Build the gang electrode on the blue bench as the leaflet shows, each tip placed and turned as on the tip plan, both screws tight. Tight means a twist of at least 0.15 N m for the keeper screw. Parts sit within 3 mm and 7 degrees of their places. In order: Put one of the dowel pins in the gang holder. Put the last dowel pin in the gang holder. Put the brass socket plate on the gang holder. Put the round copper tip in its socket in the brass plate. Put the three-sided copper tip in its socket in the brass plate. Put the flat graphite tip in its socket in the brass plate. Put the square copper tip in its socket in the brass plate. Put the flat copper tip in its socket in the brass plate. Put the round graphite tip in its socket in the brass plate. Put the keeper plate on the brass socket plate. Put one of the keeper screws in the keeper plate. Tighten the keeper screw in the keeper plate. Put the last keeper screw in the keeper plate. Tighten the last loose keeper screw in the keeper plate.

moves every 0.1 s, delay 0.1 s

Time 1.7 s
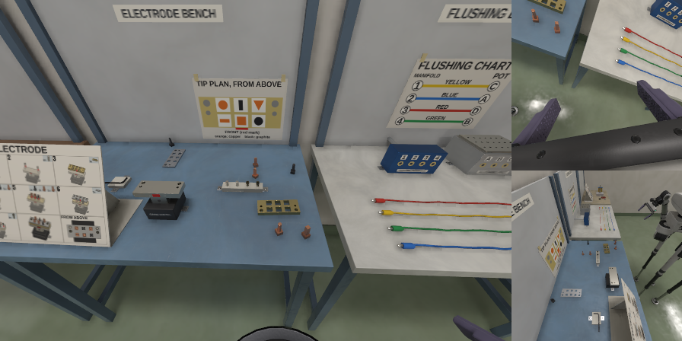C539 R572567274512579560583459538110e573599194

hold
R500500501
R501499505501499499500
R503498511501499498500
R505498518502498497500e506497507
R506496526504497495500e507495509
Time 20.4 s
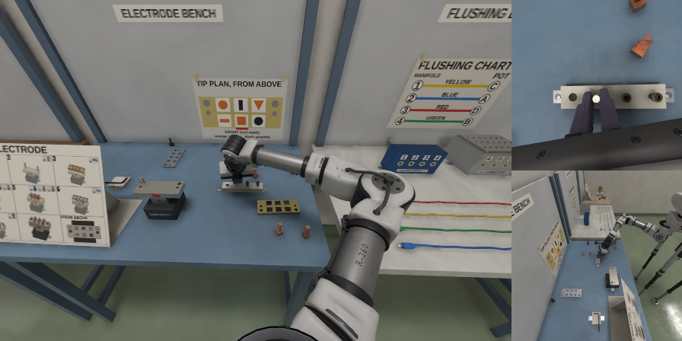C539 R479624392493590542599500516010e558568317

R471468486500493500500
R461473482500491500500
R456475480500491500500
R456476480500491500500
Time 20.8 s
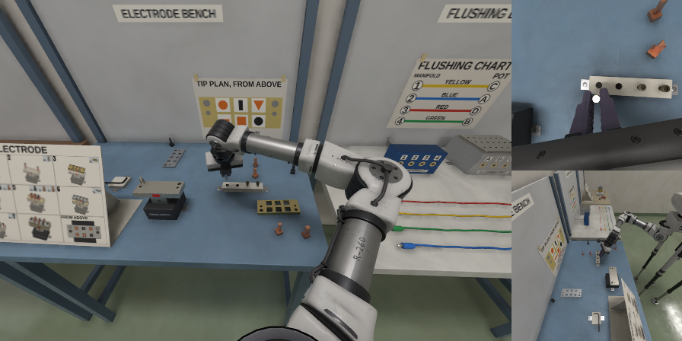C539 R465612385489590541596500527010e551562321

R456476480500490500500
R456476479500490500500
R456475479500490500500
R459478480500491500500
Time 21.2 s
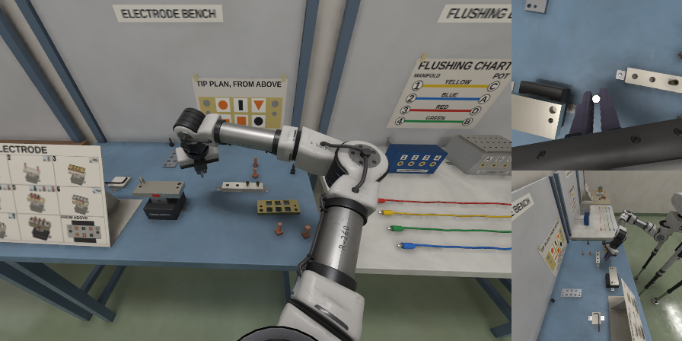C539 R447601376484590540592499540010e541556325

R466490484499493500500
R475504489499495501500
R487513494500497501500
R496514498
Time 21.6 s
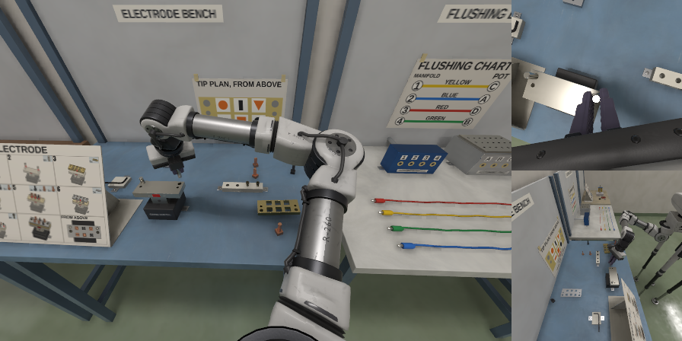C539 R435598371480591537588500548010e534555328

R500508500
hold
R500500500
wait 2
R500502500
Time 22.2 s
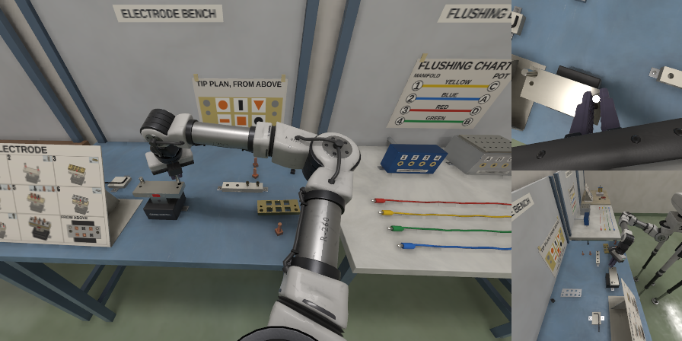C539 R434602370479590537587500549010e534557328

R501504500
R501505500e501508502
R500505500e500507502
R499505500e500503501
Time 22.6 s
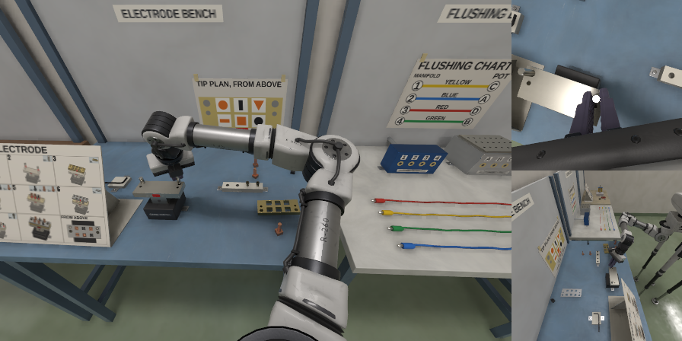C539 R434604370479590537587500549010e534559329

R500505500
R500505500
R500505500
R500504500
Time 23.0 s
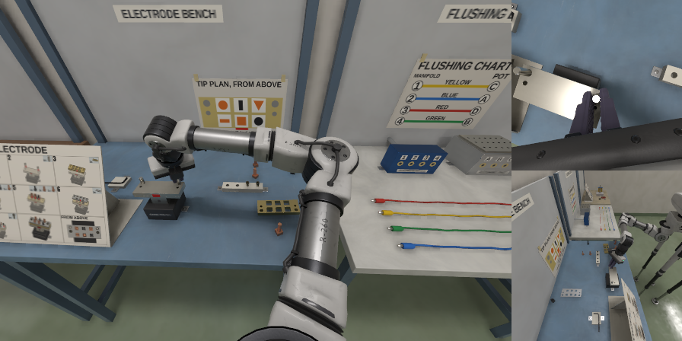C539 R434606370479590537587500549010e534559329

R500504500
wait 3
R500501500500500500515
R500501500500500500511
hold
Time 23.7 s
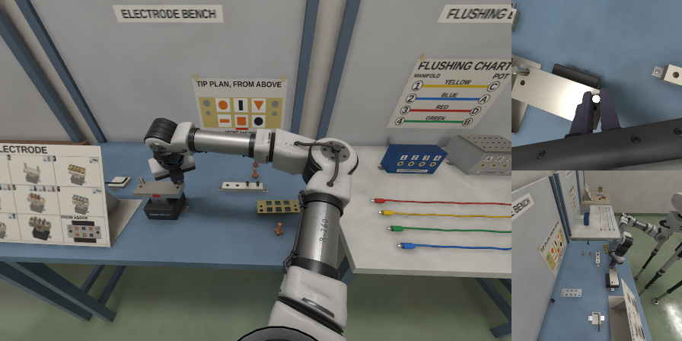C539 R434607370479590537587500549010e534560329

hold
R500500500
hold
hold
hold
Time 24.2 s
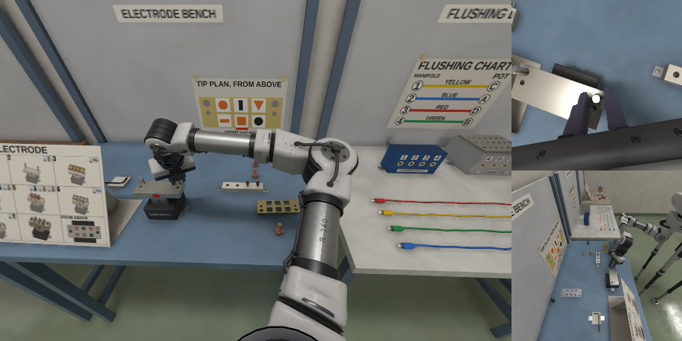C539 R434607370479590537587500549021e534560329

R500490500
R503481500499501500505
R514482500498509499500
R528490500496518498512
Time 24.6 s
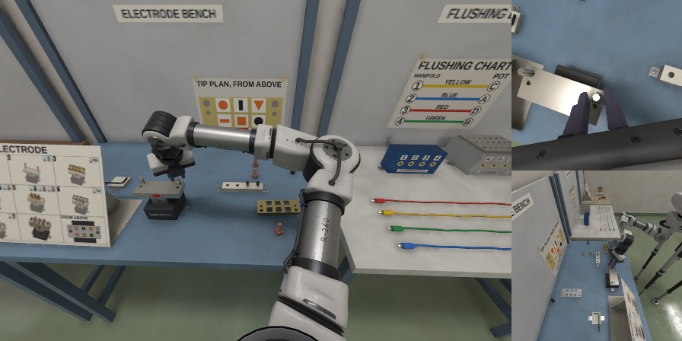C539 R435602370480591537588500547023e534558329

R538501499495525498500
R542509499494528499506
R544513498493530499500
R544514498493530499506
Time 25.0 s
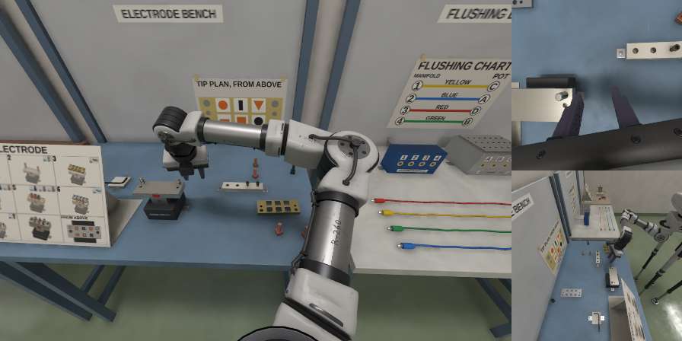C539 R453604370497594533600501506039e541554324

R543513497494529500500
R543513497494529501507
R543513497494529501500
R542514497494529502506
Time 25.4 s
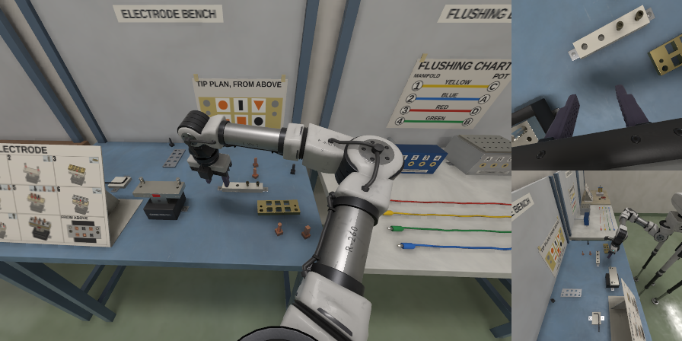C539 R471609368509597523593500464052e550554319

R542514497494530503500
R542513497494530503507
R541513498495529504500
R540513498496529504506
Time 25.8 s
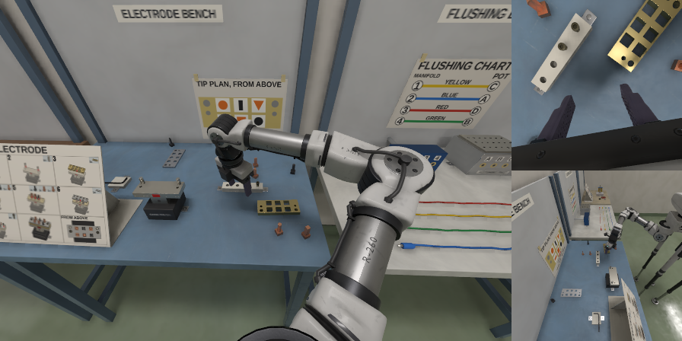C539 R487614367511599512573500431065e557556315

R540513497496529505500e523511482
R540513498496529505506e524513480
R540513498497529506500
R539513498498529506504
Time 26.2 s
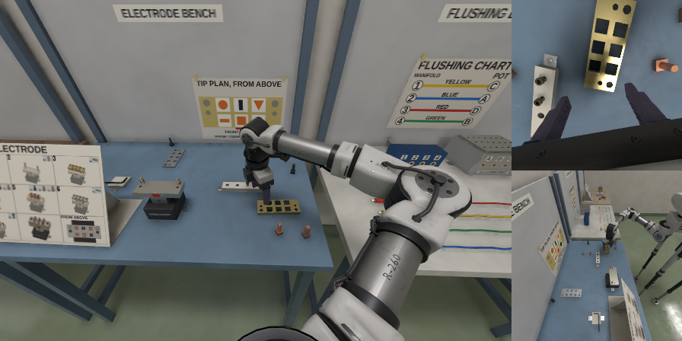C539 R506620366506600502533500405077e570561304

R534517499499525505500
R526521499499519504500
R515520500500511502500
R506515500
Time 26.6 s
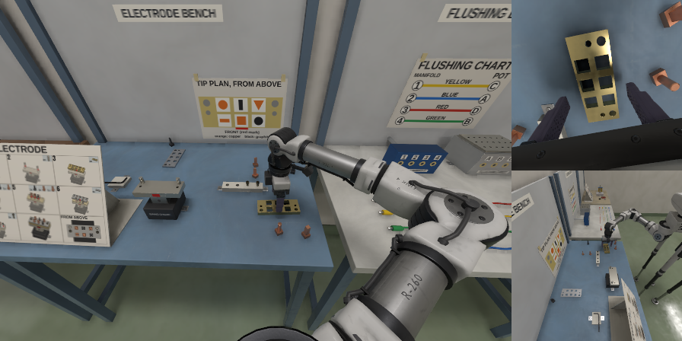C539 R517627366500600499505499400081e575565298

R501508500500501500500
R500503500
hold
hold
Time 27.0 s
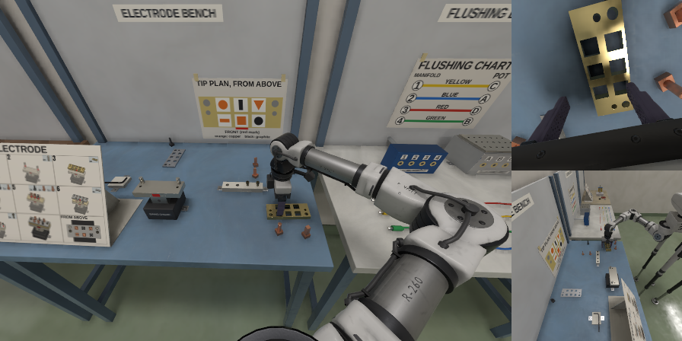C539 R517630366500600500503500400081e576567297

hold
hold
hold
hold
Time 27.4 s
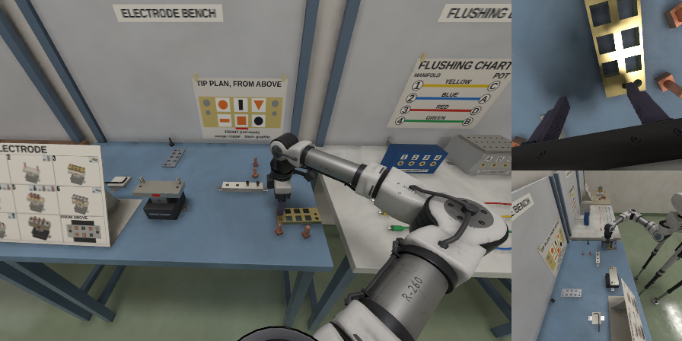C539 R517630366500600500503500400081e576567297

R507497496
R515494491
R524491485
R529490482500499500500
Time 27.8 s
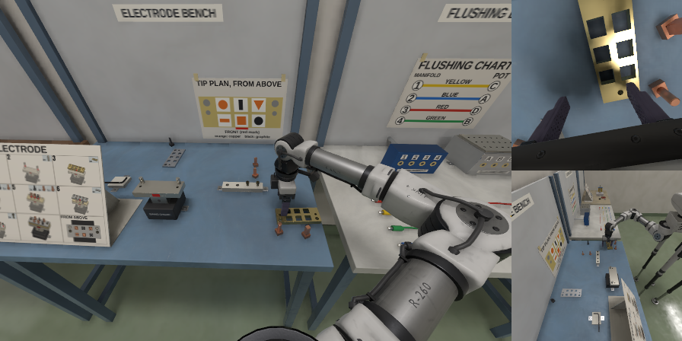C539 R521629364500600500503500400081e578566295

R530495482
R525503485
R514510491
R505512497e503509497
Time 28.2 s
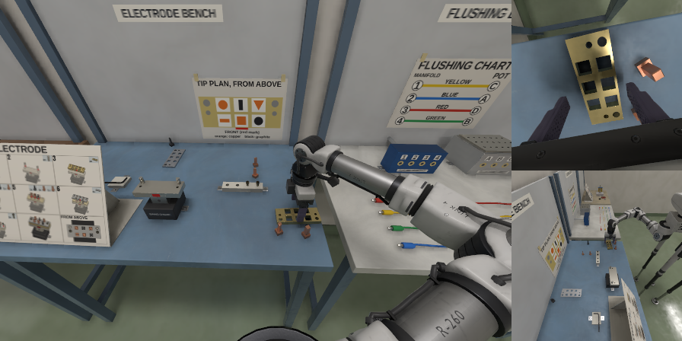C539 R533628357500600500504500400081e584566282

hold
R500503500
hold
hold
R500504500
